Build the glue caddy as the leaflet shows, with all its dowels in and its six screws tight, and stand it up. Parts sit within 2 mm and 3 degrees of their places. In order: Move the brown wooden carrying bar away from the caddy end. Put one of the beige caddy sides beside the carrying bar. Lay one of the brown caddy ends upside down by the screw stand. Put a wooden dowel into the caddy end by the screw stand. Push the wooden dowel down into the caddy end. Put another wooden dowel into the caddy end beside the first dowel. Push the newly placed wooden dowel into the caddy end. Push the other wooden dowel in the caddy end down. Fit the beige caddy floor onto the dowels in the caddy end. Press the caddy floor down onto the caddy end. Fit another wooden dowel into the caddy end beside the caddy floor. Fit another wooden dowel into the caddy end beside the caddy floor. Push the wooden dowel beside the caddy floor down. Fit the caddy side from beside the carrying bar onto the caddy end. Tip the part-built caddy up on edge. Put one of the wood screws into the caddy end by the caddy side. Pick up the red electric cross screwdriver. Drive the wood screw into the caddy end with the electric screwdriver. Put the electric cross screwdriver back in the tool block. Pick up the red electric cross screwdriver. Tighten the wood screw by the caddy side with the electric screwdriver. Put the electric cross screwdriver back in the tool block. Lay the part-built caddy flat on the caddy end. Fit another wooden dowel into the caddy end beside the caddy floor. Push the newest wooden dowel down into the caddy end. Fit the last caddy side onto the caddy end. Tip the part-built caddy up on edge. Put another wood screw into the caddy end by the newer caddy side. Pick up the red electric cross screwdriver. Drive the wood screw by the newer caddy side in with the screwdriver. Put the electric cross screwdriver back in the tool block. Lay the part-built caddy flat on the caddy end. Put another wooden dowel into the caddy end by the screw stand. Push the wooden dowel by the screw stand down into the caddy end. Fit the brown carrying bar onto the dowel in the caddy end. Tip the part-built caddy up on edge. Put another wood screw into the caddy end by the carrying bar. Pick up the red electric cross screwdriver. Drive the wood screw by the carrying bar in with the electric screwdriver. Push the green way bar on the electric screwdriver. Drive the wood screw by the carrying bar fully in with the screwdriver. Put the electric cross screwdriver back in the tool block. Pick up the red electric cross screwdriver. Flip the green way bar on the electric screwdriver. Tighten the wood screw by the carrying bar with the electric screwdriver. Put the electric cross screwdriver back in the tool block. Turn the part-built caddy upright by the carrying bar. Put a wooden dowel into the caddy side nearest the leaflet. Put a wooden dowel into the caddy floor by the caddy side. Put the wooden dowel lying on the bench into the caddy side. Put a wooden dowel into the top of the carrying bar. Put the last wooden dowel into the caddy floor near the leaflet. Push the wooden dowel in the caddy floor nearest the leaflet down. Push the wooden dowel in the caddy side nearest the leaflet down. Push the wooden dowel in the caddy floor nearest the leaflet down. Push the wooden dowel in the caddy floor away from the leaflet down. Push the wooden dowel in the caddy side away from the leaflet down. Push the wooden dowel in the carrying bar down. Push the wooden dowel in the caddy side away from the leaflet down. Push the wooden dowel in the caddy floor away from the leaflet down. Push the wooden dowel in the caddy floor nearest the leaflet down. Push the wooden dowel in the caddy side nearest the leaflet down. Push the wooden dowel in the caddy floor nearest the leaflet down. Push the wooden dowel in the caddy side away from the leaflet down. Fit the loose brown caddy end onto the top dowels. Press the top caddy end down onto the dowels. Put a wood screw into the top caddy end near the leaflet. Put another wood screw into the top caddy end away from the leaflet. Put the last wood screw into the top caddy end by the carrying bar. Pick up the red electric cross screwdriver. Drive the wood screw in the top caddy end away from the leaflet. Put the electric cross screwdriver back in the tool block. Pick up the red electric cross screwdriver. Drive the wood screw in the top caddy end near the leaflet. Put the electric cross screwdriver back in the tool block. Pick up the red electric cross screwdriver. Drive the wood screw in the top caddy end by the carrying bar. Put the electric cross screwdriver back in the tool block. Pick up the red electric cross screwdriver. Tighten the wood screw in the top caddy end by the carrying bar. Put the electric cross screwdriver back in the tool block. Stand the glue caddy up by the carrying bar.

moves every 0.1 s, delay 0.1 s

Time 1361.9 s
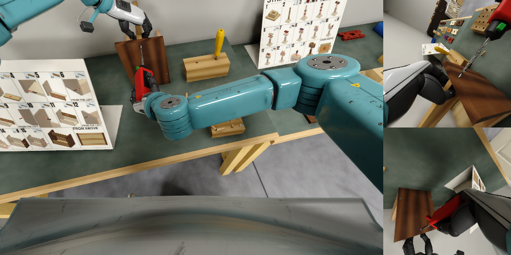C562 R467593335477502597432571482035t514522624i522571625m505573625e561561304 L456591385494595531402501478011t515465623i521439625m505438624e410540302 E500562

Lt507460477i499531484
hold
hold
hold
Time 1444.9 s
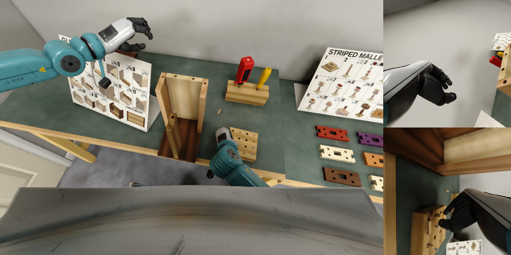C562 R538651313559579520468500595006t515532624i516562626m506544574e569607228 L463580367542565563438572467021t515471624i521435626m504435626e380547279 E500562

L499500500
hold
hold
R500501500
R500502500
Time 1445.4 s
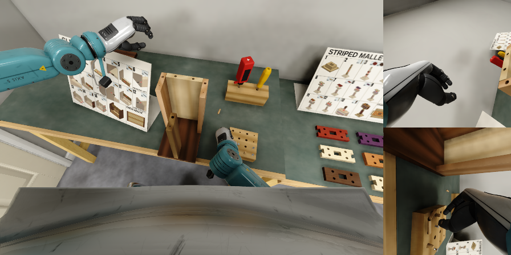C562 R538651313558579520468500595006t515532624i516562626m506544574e569607228 L462580367542565563438571467021t515471624i521435626m504435626e380547279 E500562

R499503500
R499504500
R500504500
R500504500
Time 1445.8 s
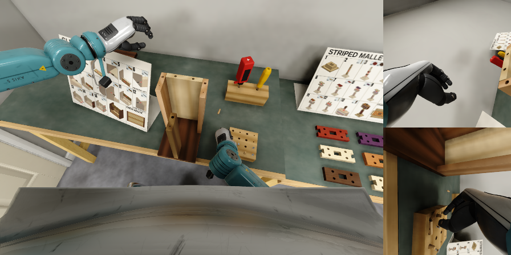C562 R538652313558579520468500595006t515532624i516562626m506544574e568608228 L462580367542565563438571467021t515471624i521435626m504435626e380547279 E500562

R500505500
R499504500
R500503500
R500503500
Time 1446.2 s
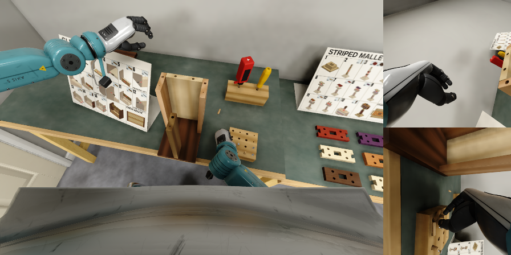C562 R538654313559579520468500595006t515532624i516562626m506544574e568608229 L462580367542565563438571467021t515471624i521435626m504435626e380547279 E500562

R500503500
R500502501
hold
hold
